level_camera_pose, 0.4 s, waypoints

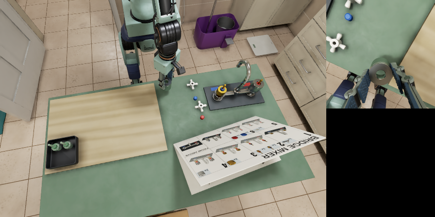R 19 670 427, 0 100 -1, -60 0 -80, 48. Base. Camera 1639, 1 92 40, 100 -1 0
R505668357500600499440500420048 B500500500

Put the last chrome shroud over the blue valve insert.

R537653352500600500441500420040
